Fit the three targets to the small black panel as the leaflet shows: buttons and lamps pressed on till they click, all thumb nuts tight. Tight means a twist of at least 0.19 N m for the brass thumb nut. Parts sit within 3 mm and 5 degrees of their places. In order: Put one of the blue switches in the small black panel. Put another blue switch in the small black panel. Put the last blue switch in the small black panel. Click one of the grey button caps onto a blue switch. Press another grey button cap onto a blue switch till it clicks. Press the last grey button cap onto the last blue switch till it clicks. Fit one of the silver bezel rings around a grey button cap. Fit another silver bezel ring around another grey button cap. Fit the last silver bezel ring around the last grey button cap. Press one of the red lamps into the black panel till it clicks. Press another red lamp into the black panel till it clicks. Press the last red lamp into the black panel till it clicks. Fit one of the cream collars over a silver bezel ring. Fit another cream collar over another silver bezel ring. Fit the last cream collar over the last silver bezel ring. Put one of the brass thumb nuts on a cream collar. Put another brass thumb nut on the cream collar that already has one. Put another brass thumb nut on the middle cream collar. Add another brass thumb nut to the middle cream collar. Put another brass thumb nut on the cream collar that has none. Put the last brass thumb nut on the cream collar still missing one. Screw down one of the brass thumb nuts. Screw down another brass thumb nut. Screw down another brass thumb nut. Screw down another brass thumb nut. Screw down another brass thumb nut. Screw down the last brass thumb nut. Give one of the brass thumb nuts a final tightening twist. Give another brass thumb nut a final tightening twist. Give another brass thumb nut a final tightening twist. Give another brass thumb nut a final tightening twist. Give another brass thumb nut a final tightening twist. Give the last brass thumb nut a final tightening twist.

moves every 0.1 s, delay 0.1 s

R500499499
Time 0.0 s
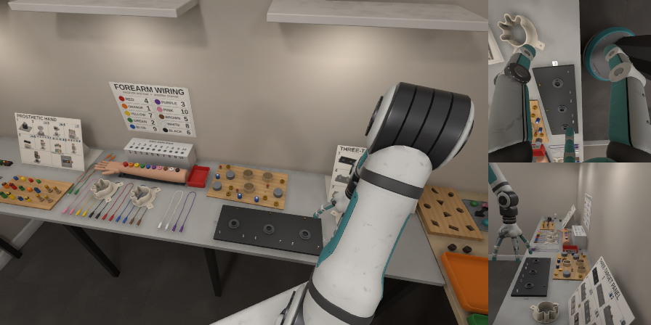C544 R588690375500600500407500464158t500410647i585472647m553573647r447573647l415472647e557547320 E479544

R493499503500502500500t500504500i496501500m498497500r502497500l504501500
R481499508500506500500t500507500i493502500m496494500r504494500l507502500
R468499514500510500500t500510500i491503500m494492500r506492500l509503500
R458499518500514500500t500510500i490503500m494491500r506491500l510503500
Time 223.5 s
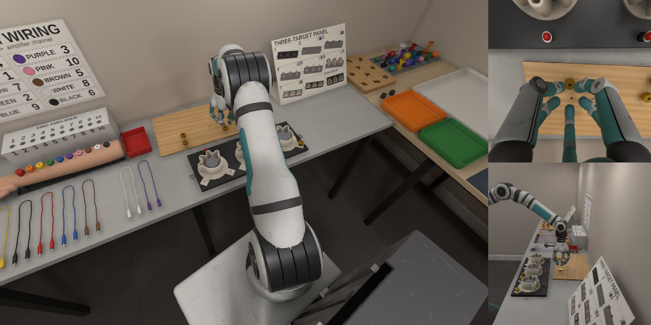C553 R479688449500600500412500548033t500476647i523493646m514520646r486520647l477492646e501577362 E463554

R501522499
R500521499
R500517499
R500511499
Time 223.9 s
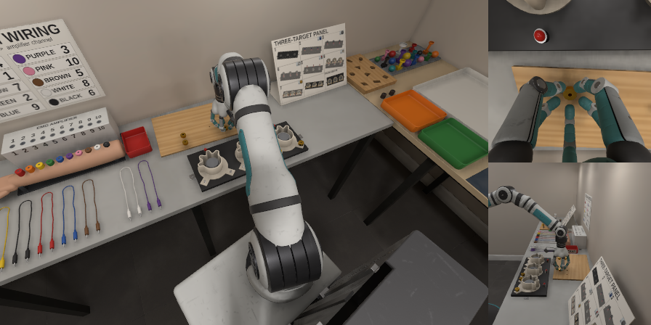C553 R479697449500600500412500548033t500476647i523493646m514520646r486520647l477492646e500581364 E463554

hold
hold
hold
Rt500503500i497500500m498497500r502497500l502501500
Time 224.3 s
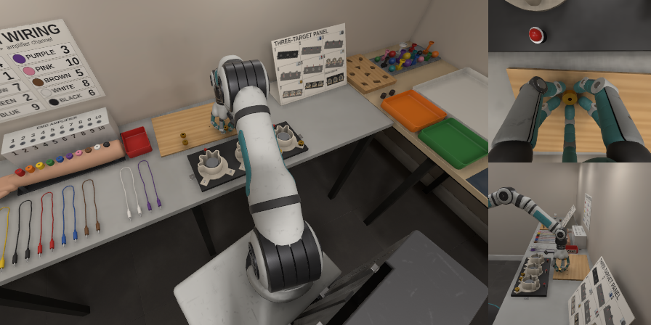C553 R479698449500600500412500548033t500476647i523493646m514520646r486520647l477492646e500582365 E463554

Rt500507500i494502500m496494500r504494500l505502500
Rt500510500i491503501m494492500r506491500l509503501
Rt500505500i493502500m497496500r503495499l509503500
Rt500500499m500500499r504495500l505501500
Rt500503498m498497498r502497498
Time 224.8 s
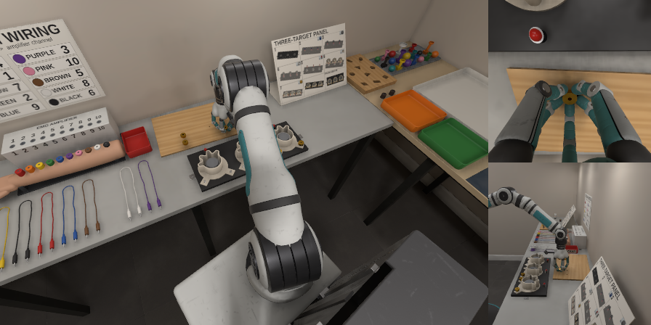C553 R479698449500600500412500548022t500481648i517494648m511516648r489515648l483495648e500582365 E463554

Rt500508496i491503495m494491495r506492495l507502495
R501500499t500512495i486505492m491487493r509488491l512504492
Rt500513494i483506490m490485491r511485490l515506491
Rr510486490
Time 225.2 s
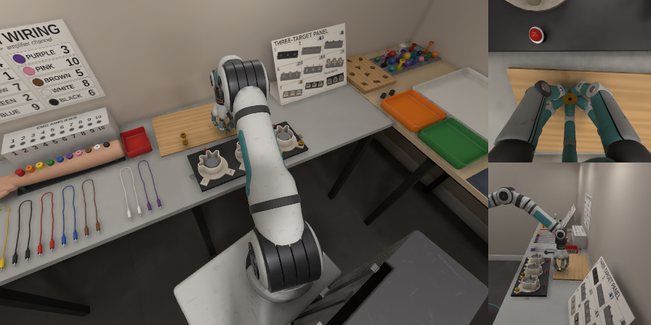C553 R479698449500600500412500548019t500483647i517495647m510515647r490514647l484494646e500582365 E463554

hold
Ri483505490
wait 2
R500486499
R501473497
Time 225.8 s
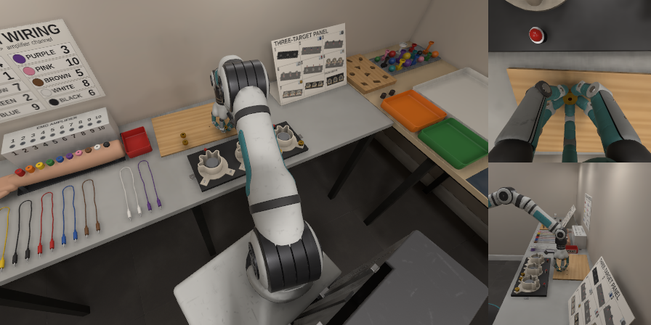C553 R479697449500600500412500548019t500483647i517495647m510515647r491514647l485495646e500581364 E463554

R505465487501502500500
R510467474502504500500m492485491r509486491l513506492
R514476462503505501500
R517489453503506501500
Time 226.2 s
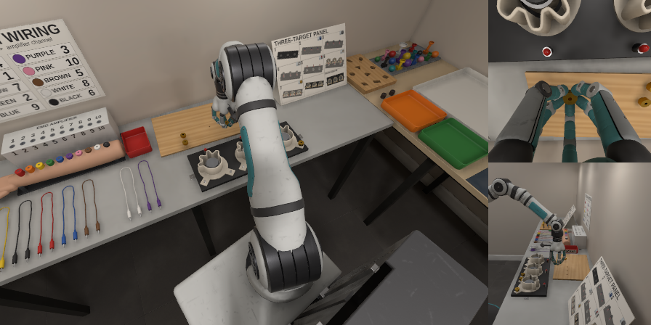C553 R482684440499600503415498553019t500483647i517495647m510515647r490514647l485495646e503565355 E463554

R519497449503507501500
R519499449503507501500
R519499450502506501500
R519499450502506501500
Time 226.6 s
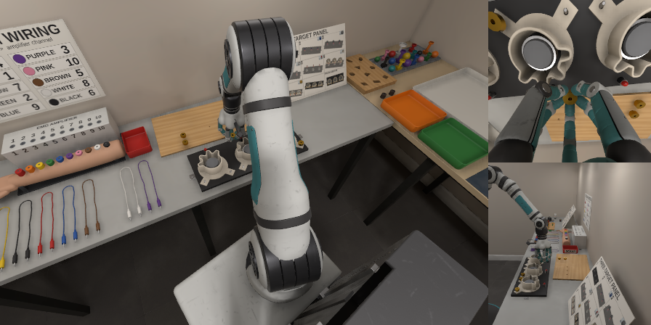C553 R491683416498600509421493561019t500483647i517495647m510515647r490514647l485495646e508550341 E463554

R519499451503507501500
R518500453503506501500
R515502460502505501500
R512504469501504500500
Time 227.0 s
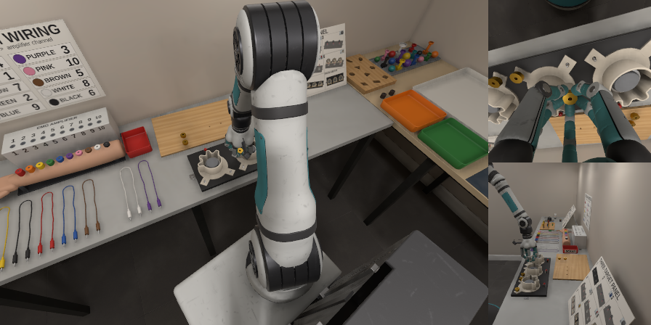C553 R498684399497599513427489567019t500483647i517495647m510515647r490514647l485495646e511541330 E463554

R507508482500502500500m493484491
R503510493
R501507499
hold
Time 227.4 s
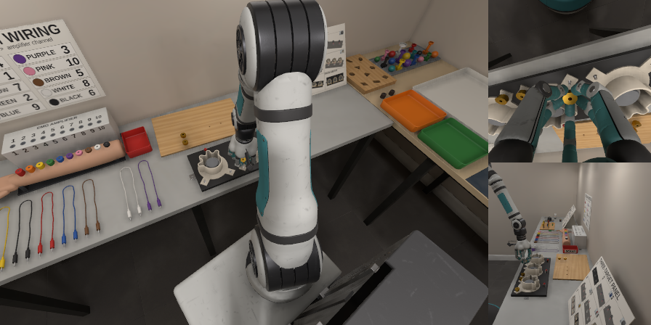C553 R499687394497599513428489568019t500483647i517495647m511514647r491514647l485495646e512541329 E463554

hold
hold
R501505499499500501500
R502511500497500502500
R502512500
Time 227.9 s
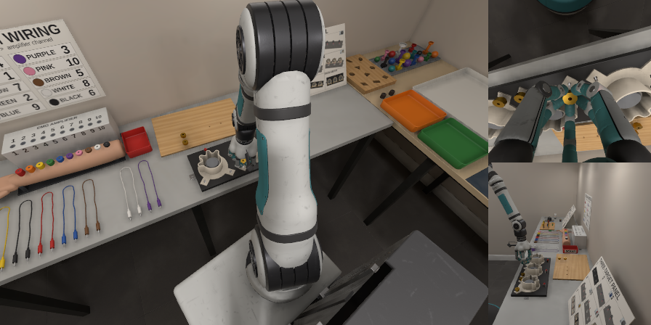C553 R500690395496599511428489569019t500483647i517495647m511514647r491514647l484495646e512543332 E463554

R501510500
R500507499
R500505499
R500504499
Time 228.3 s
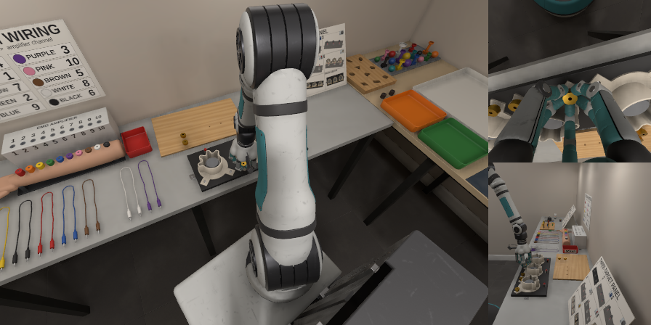C553 R500694395496599511428490569019t500483647i517495647m511514647r491514647l484495646e511545335 E463554

R501504499t501512494i482506489r508486491l512506493
hold
hold
hold
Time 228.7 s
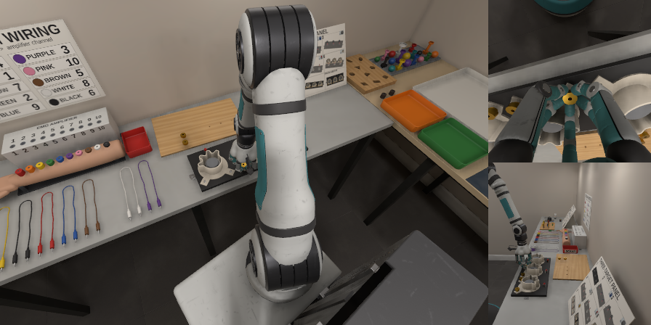C553 R500695395496599511428490569019t500482647i517495647m511515647r491514647l484495646e511545336 E463554

Rt500506497i491503495m496492496r504493496l506503497
Rt500499500i499500500m500499500r500499500l501500500
Ri501500500m500501500r500501500l499500500
Rm501501500
Rt500499499i501500499r500500499l499500499
Rm501500499r499500499
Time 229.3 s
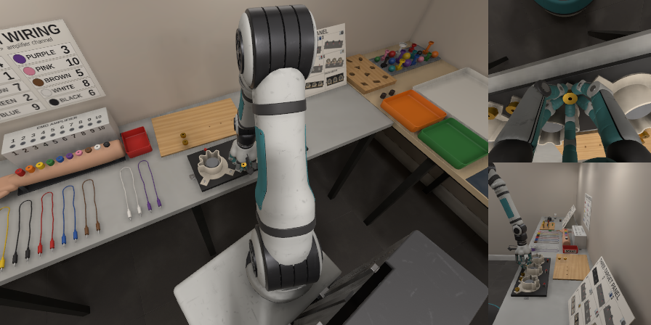C553 R500695394496599511428490568023t500481647i518494647m512517647r490516647l483495647e511545336 E463554

Rt500495500i505498500m503503499r497503499l496498500
Rt500496500i504499500r496504499
Ri503499500r497503500
Rm500501500
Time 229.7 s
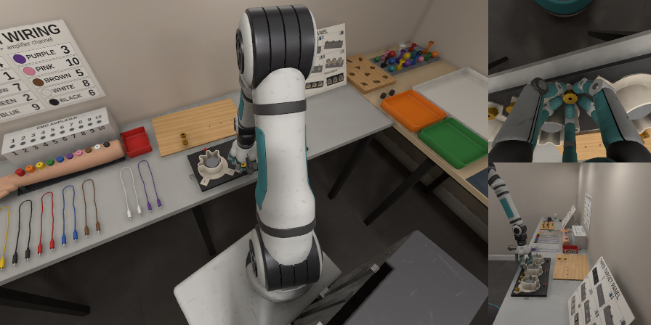C553 R500695394496599511428490568031t500477647i522493647m514519646r487519646l479493647e511545336 E463554

Rl499500500
Rm499499500r499500500
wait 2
R500486500r499500501
R497473502t500499500i501500500m501501500r497501501l498500500
R485470509500499500500r499501500
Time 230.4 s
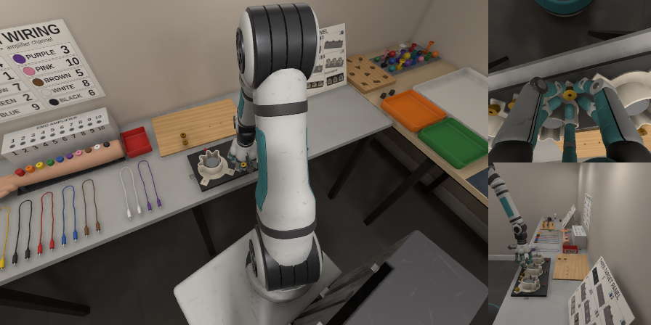C553 R499689395496599511428489568031t500476647i522493647m513519646r486519647l478493647e512543332 E463554

R471476519499498499500
R460486526498497499500
R455494529497497499500
R454498530498497499500
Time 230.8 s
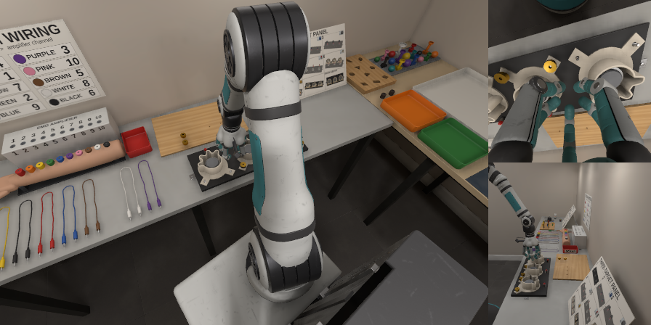C553 R483683405497600508425493566033t500476647i523493647m514520646r485520646l477493647e505545334 E463554

R455499529498497499500
R455499529498497500500
R455499529499497500500
R455499529499497500500
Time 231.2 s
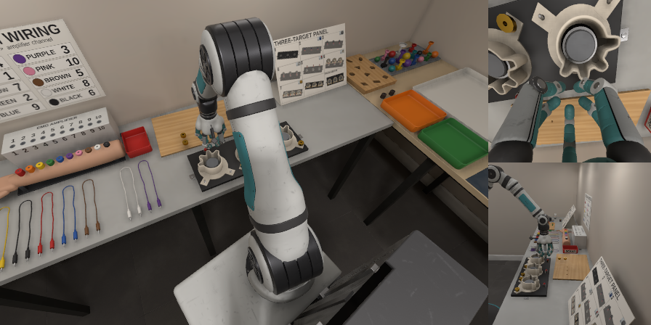C553 R463683418499600505422496563033t500476647i523493647m514520646r485520646l477493647e495555343 E463554

R455500529498497500500
R454500530498497500500
R455500529499497500500
R460500526499497500500
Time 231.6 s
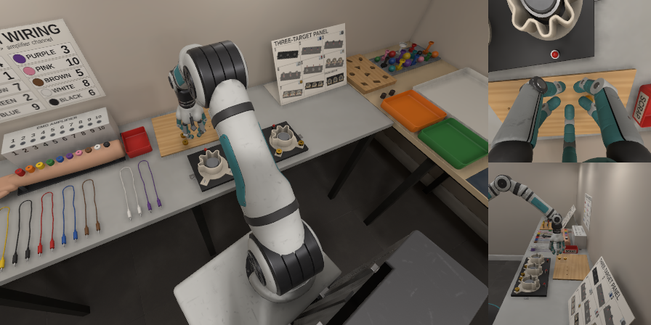C553 R444683431500600502419499559033t500476647i523493647m514520646r485520646l477493647e485569351 E463554

R466502522499498500500
R477507515499499500500
R487511508500499500500
R495507503
